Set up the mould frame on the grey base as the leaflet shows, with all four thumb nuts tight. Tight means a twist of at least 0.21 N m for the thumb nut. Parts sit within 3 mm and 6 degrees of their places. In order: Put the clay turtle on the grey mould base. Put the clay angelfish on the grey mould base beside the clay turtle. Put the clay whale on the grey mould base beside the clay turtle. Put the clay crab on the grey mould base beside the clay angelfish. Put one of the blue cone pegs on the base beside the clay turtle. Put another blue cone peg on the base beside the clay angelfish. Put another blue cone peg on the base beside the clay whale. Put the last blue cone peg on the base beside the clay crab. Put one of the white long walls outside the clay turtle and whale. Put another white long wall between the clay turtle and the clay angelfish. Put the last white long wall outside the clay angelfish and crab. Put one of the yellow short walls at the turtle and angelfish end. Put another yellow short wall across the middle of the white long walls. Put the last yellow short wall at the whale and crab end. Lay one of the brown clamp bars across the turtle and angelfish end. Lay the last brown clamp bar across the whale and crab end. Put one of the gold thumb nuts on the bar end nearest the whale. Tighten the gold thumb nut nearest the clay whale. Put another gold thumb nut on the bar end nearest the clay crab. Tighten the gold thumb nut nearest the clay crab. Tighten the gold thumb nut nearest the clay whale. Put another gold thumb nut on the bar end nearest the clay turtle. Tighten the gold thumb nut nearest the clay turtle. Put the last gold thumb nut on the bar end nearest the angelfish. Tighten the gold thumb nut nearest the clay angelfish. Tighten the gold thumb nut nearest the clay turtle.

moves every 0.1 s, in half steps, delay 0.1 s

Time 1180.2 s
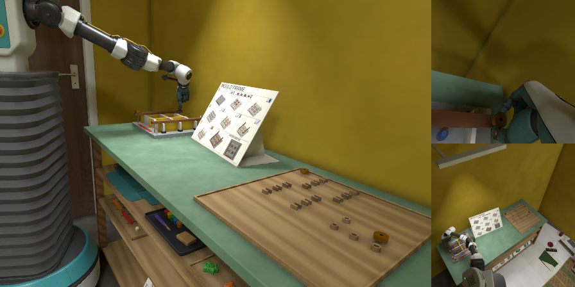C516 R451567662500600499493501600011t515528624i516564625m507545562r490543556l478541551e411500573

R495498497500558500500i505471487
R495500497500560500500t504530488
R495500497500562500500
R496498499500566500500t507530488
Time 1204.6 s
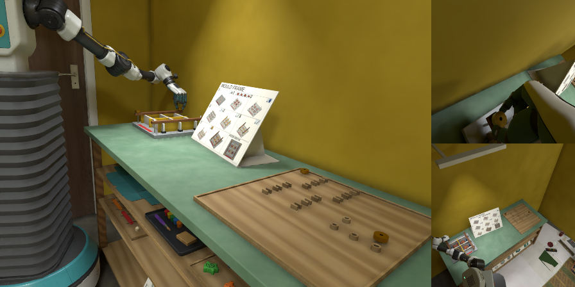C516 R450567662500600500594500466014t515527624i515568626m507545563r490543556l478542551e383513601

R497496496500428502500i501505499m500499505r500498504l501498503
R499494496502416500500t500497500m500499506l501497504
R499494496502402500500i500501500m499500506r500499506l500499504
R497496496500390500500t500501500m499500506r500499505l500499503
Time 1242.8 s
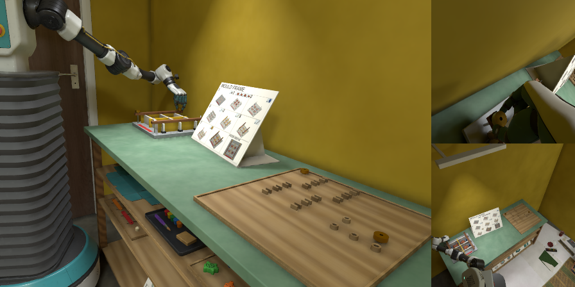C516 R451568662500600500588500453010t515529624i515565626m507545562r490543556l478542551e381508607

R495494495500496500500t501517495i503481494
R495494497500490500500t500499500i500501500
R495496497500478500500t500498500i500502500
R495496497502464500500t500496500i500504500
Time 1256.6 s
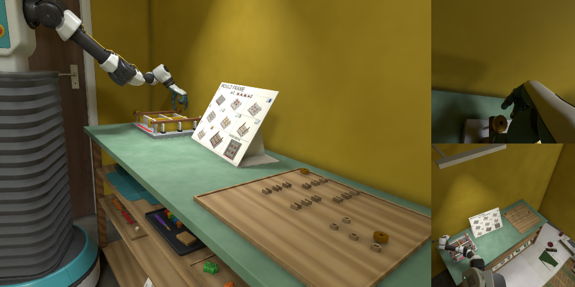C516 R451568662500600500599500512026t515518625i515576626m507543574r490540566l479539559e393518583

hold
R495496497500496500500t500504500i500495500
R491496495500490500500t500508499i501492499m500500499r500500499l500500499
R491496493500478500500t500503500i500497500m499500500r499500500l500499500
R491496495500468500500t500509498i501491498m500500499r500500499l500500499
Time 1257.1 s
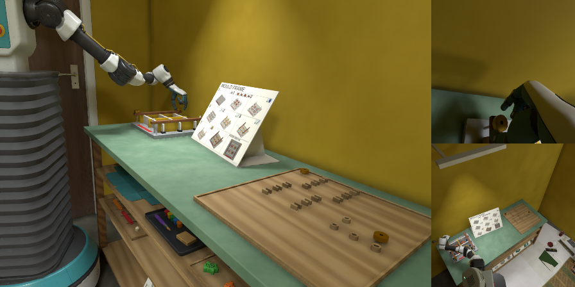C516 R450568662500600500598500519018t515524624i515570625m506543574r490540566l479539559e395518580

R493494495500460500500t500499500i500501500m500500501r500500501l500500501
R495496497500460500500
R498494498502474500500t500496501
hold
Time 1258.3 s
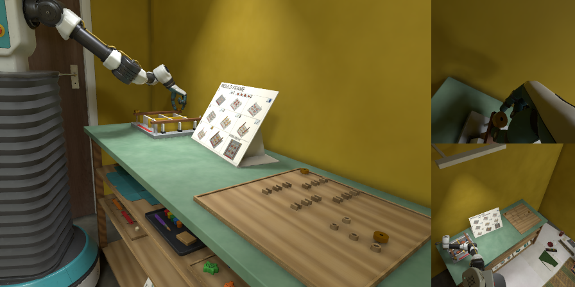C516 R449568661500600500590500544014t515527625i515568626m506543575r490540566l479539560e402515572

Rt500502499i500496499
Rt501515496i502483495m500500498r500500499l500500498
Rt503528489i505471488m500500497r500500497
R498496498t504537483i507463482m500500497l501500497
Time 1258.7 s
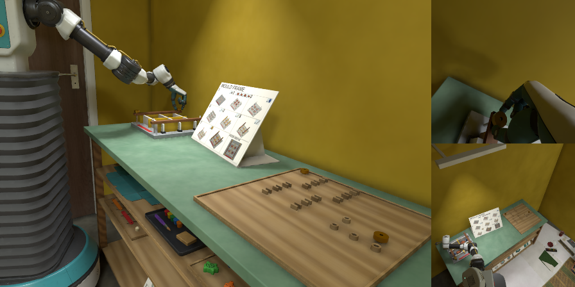C516 R449568661500600500590500544010t516529624i515565626m506543572r490540564l479539558e402515572

Ri507464482m500500497r500500497
Ri507463482m500500497r500500497l501501497
Rm500500497r500500497
R500496498500518500500m500500497r500500497l500500498
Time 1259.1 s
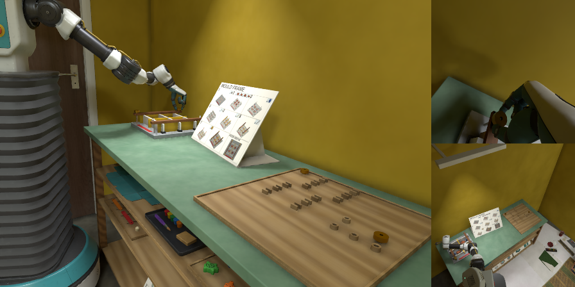C516 R449568661500600500590500543009t516530624i516565626m507543569r490540561l479540555e402515572

R500496498500552500500m500500497r500500497l500500498
R498496500500560500500
R496496499498538500500t505537483i506464482m500500497r500501498l500501498
R497496496
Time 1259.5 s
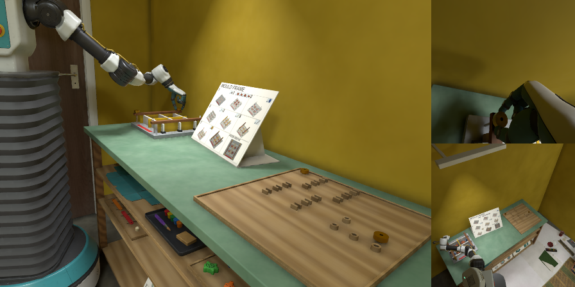C516 R449568661500600500599500515009t509530624i517564626m507544566r491540558l479540553e395518580

Rt512537484m500501498l500501498
Rm500501498r499501499
hold
R497496496500504500500
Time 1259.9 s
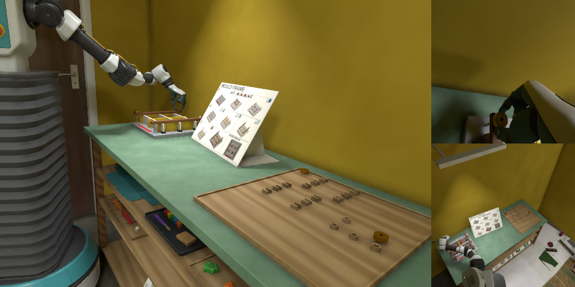C516 R449568661500600500599500514009t510529624i516564626m507545563r490541557l478541551e394518581

R497496496500508500500t512537483i506465482r500502499l500501500
R497496496500510500500
R497496496500510500500
Rt514537483
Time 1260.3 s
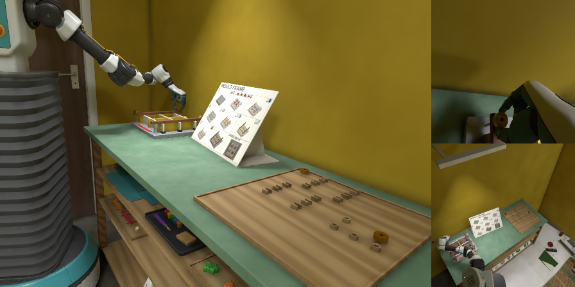C516 R449568661500600500600500509009t509529624i516564625m507545563r490543556l478542551e393519583

R497496494500504500500
hold
Rt516537483i506465483
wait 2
R497496496500504500500
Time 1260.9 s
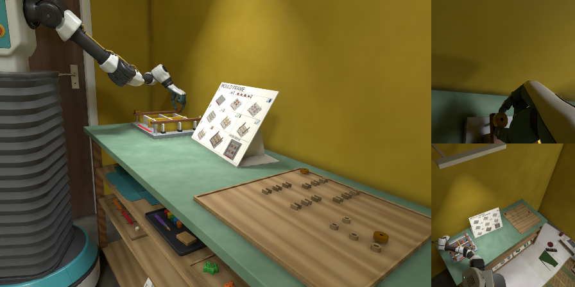C516 R449568661500600500600500508010t510529624i516564625m507545563r490543556l478542551e393519583

hold
R497496496500506500500t517538482i506466483
hold
hold
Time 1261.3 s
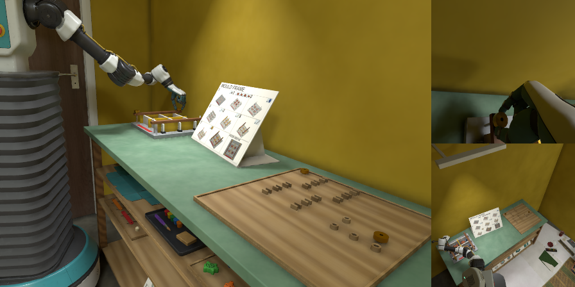C516 R449568661500600500600500505010t510529624i516564625m507545563r490543556l478542551e392519584

Rt514529489i504473489
Rt505510498i501490498
Rt500499500i501501500
Rt500497500i501503500
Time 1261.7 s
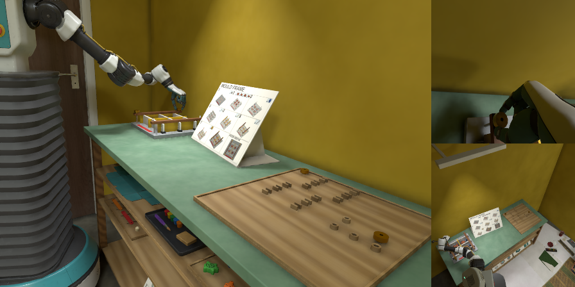C516 R449568661500600500600500505012t510528624i516565626m507545563r490543556l478542551e392519584

Rt500495500i500504500
Rt503491500i500508500m500499505r500498503l501498503
Rt504494500i499507499m500498507r500497504l500499503
Rt504498500i499503499m500499508r500499505l500499504
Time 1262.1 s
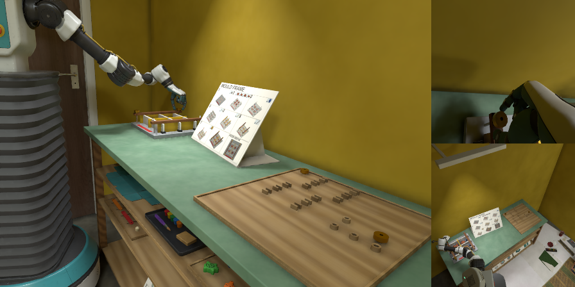C516 R449568661500600500600500505023t513520624i516574625m507543568r490541559l478541554e392519584

Ri499499500m500500506r500499503l500499502
Rm500501504l501498504
R498490498r500500502
R496468501500498500500r500500502
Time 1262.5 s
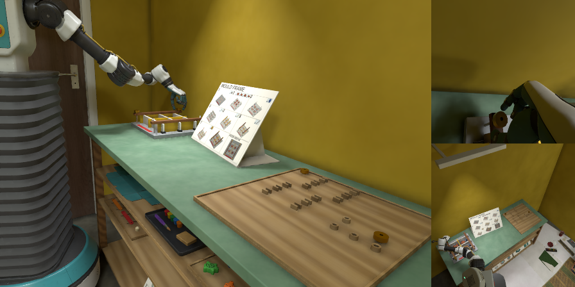C516 R449568661500600500600500505022t515521624i515572626m507544573r490540563l479539558e392519584

R488444504500494500500m500500501r500500502l500500502
R463444512500482500500r500500502
R436464517500468500500r500500502
R420482521500460500500r500500502
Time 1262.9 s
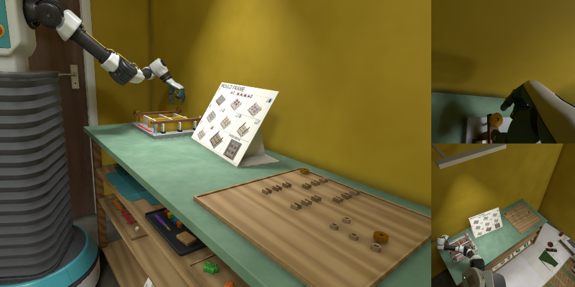C516 R443559663500600500599500516022t515521624i515572626m507543574r490540565l478539559e395518581

R419490523500458500500
R419494525500458502500
R419498525500458502500
R419498525500458500500
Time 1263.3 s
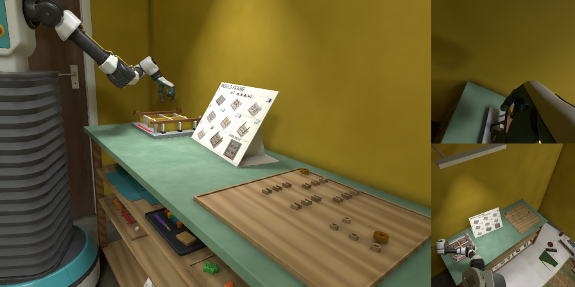C516 R427559668500600500590500544022t515521624i515572626m507543574r490540566l478539559e393522577

R421498525500458500500
R421496525500458500500
R421496525500458502500
R419496525500458502500
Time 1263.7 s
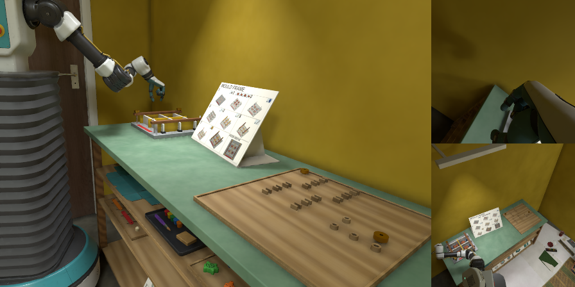C516 R410559674500600500571500570022t515521624i515572626m507543574r490540566l478539559e388526577

R419496525500458500500
R419496525500458500500
R421496525500460500500
R421498523500460500500
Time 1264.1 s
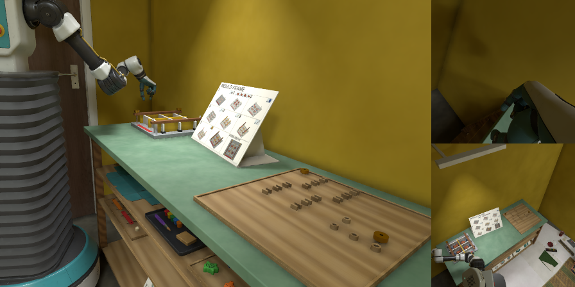C516 R396559679500600499551500586022t515521624i515572626m507543574r490540566l478539559e381530579

R423498523502460500500
R434496519502466502500
R450496514500474502500
R473496506500486500500
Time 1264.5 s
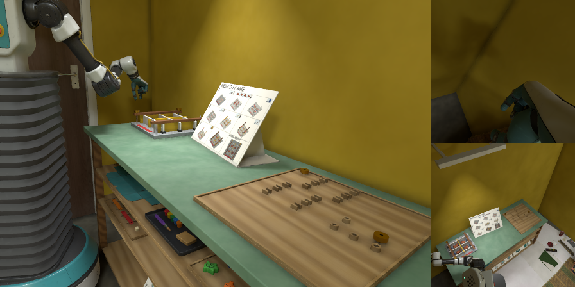C516 R382558683500600500528500596022t515521624i515572626m507543574r490540566l478539559e374533582

hold
hold
R500496498
hold
B496501498
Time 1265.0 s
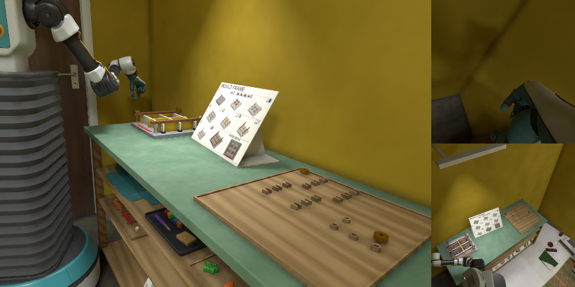C516 R382559683500600500527500596022t515521624i515572626m507543574r490540566l478539559e373533583

B486504491
B471509482
B458513473
B447516466
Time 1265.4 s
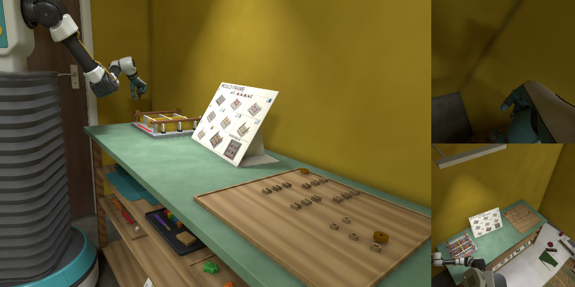C516 R387559670500600499532501595022t515521624i515572626m507543574r490540566l478539559e374533567

B442517464
B442517464
B449516467
B459513473
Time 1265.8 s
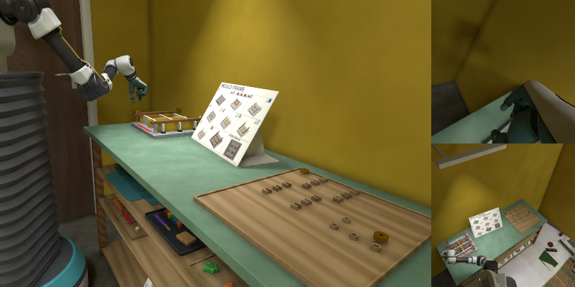C516 R395558638500600500540500592022t515521624i515572626m507543574r490540566l478539559e374533534

B474508483
hold
hold
hold
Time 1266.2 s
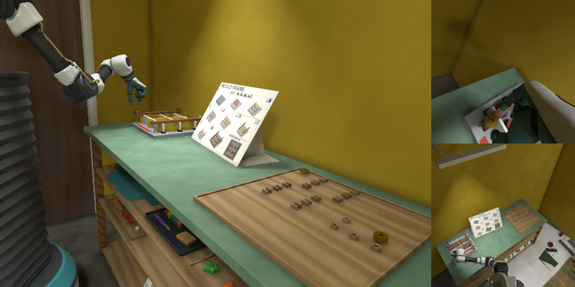C516 R397558625500600500544500590022t515521624i515572626m507543574r490540566l478539559e372533526

hold
hold
hold
hold
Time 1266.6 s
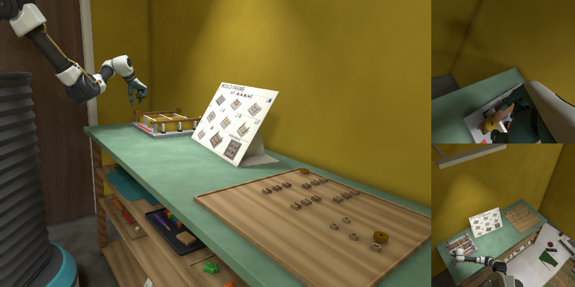C516 R397558625500600500544500590022t515521624i515572626m507543574r490540566l478539559e373533525

hold
hold
hold
hold
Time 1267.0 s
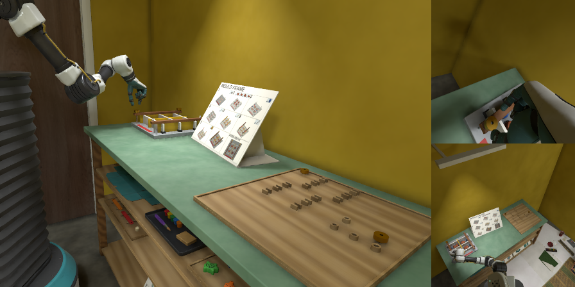C516 R397559626500600500544500590022t515521624i515572626m507543574r490540566l478539559e373533525

R497508494
R497520494
R497518494
R497506496
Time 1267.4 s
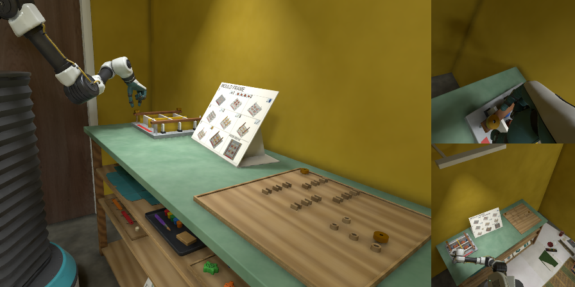C516 R397562625500600500544500590022t515521624i515572626m507543574r490540566l478539559e372534525

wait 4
R499498496
hold
hold
R502512498500498500500
R504526497
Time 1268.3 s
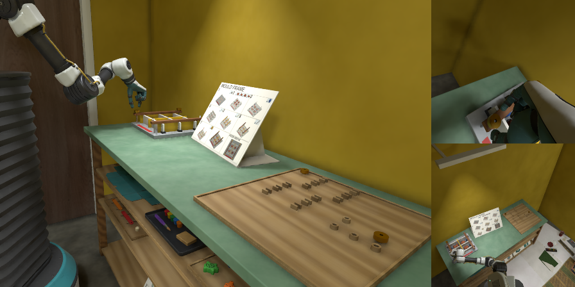C516 R397562625500600500544500590022t515521624i515572626m507543574r490540566l478539559e372534524

R504532497
R502524498
R500514498
R497504496
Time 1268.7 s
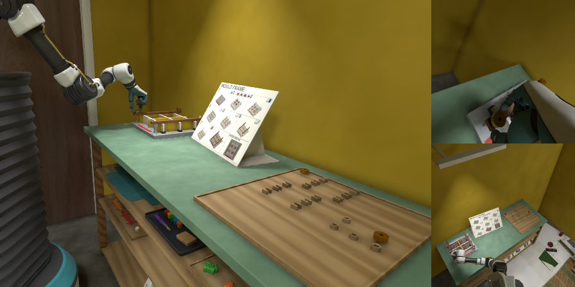C516 R398568625500600500543500590022t515521624i515572626m507543574r490540566l478539559e371535524

hold
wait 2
R497496496500502500500t501504500i500494500
R498494498
Rt500504500i500494499
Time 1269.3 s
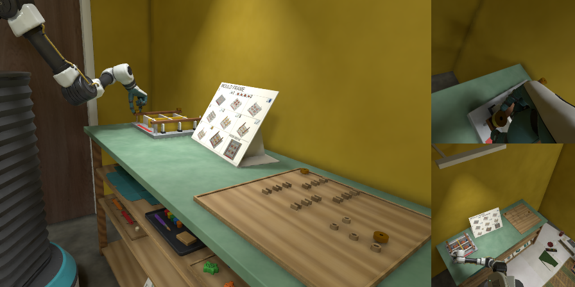C516 R398568625500600500544500590017t515524624i515568626m507543574r490540566l478539559e370535524

Rt500504500i500494499
Ri500497500
Rt500504500i500501500
Rt500505499i501493498
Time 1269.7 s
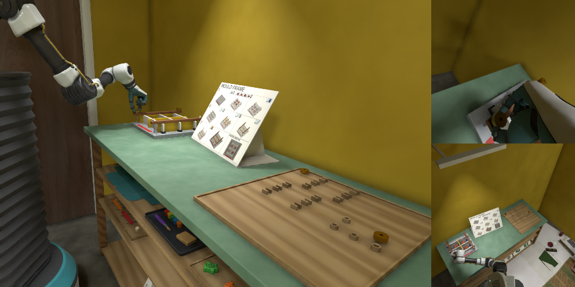C516 R398568625500600500544500590012t515527624i515566625m507543574r490540566l478539559e370535524

Rt502519494i504479493m500500497r500500498l500501498
Rt503531487i506467485r500500497l501500497
Rt504534485i506465483m500500497r500500497l501501497
Rt504534485i506465483m500500497r500500497l501501498
R497498496500524500500m500500497r500500497l501500498
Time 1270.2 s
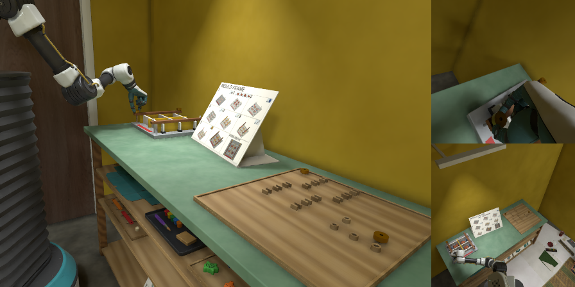C516 R398568625500600500545500590010t515529624i515564625m507544570r490540562l479540556e370535524

R499498496500564500500m500500497r500500497l500500498
R497498496500598500500m500500497r500500497l500500498
R497498496500610498500
R497498496500588498500t505534485m500500497r500501497l500501498
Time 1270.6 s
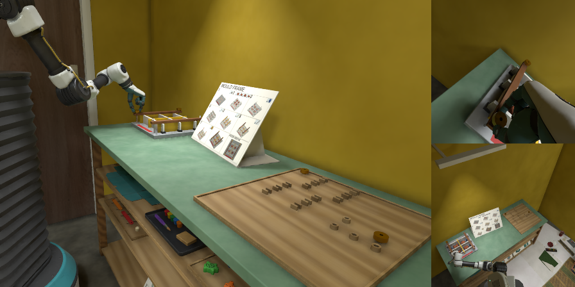C516 R398568626499600500585500553009t513529624i515564625m507544567r490540559l479540554e358537533

R497496496500548498500
R499498494
Rt509534485m500501498r499501499l500501499
hold
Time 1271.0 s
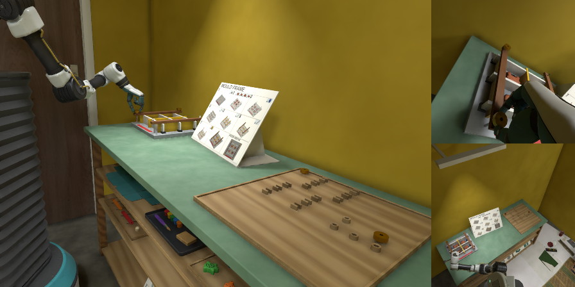C516 R398568626500600501594500534009t513529624i515564625m507544564r490541557l478541552e354536538

R499498494498506500500
R499498496498542500500r500501499
R497498496500582500500
R497498496500606500500
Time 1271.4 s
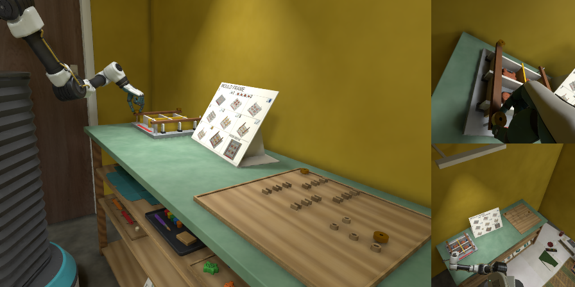C516 R398568625500600500600500508010t515529624i515564625m507545563r490542556l478542551e351533544

R497498496500604500500
R497496494498570498500
R497496494498530498500
R497498494500506500500
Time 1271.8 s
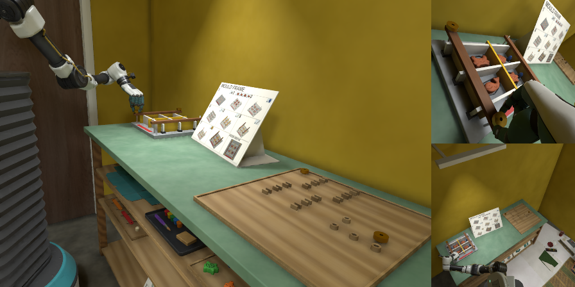C516 R398568626500600499591499459010t514529624i515564625m507545563r490542556l478542551e349524557

hold
hold
R497498494500516500500
R497496494500530500500
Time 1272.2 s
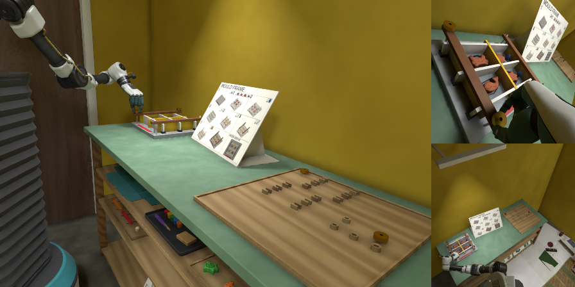C516 R398568625500600500590500456010t514529624i515564625m507545563r490542556l478542551e349523558

R497496494500538500500
R497496492500538500500
R497496492500526500500
hold
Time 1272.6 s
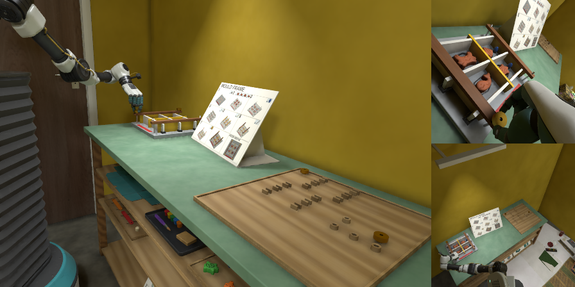C516 R398568626500600500577500436010t514529624i515564625m507545563r490542556l478542551e349517564

hold
hold
R497496492500506500500
R497496492500512500500
R496496490500510500500
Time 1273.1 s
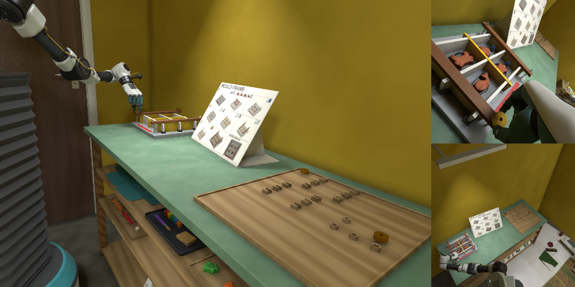C516 R398568626500600500575500434010t514529624i515564625m507545563r490542556l478542551e349515565

Rt509535485r500501500
hold
hold
R497496492500498500500t504519494i503482494
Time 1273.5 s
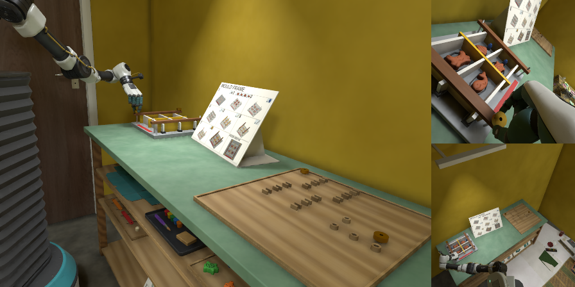C516 R398568625500600500573500432010t515529624i516564625m507545563r490543556l478542551e349515566

R497496494500492500500t499500500i500500501r500499500
R497496494500478500500t499498500i500502500
R497498496502464500500t499496500i499504500
R497500496502442500500t500494499i500506499m500499503r500499502l500499501
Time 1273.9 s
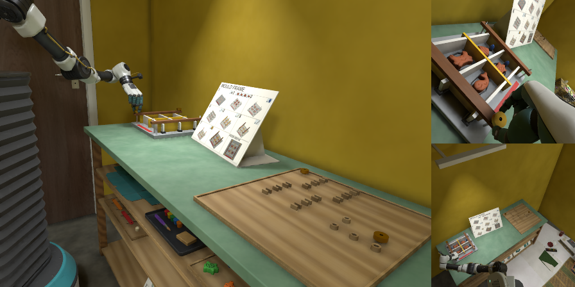C516 R398568625500600500582500442015t514526624i515567625m507545563r490542556l478542551e349519562

R497498496500422500500t500495500i499506500m500499506r500500504l500500503
R499496496500408500500t501497500i500502500r500499503l500499504
R499496496502400500500t501500500m499500506r500499506
R499498496502394500500m499500505l501497504
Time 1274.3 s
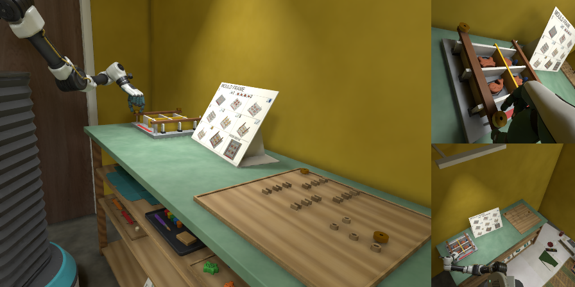C516 R398568626499600500599500489021t515521624i515572625m507544569r490541560l478541555e350531547

R499498496500392498500t500501500m500500504r500499504l501498503
R499496496502392500500m500500502r500500502l501499503
R497496496502394500500m500500502r500500502
R499496496502392500500
